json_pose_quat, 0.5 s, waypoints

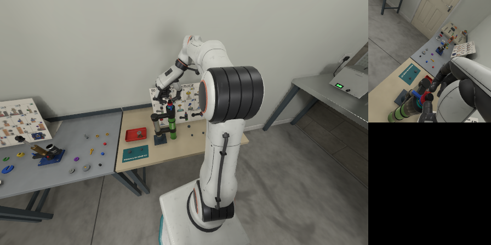R 552 -12 1087, 1 0 -100, 7 100 0, 12, tips 24 43 155, 25 91 157, 9 62 105, -14 57 94, -31 56 85. Base. Head -23 48. Camera 14 125 1521, 62 -26 -74, -39 -92 0
{"arm": {"position": [0.552, -0.012, 1.087], "rotation": [0.006, 0.033, 0.999, 0.000], "gripper": 0.012, "thumb": [0.024, 0.043, 0.155], "index": [0.025, 0.091, 0.157], "middle": [0.009, 0.062, 0.105], "ring": [-0.014, 0.057, 0.094], "little": [-0.031, 0.056, 0.085]}, "base": [0.000, 0.000, 0.000], "head": [-0.398, 0.830]}

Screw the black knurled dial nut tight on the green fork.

{"arm": {"position": [0.553, -0.012, 1.087], "rotation": [0.003, 0.033, 0.999, 0.001], "gripper": 0.004, "thumb": [0.024, 0.048, 0.155], "index": [0.026, 0.085, 0.157], "little": [-0.030, 0.055, 0.085]}}
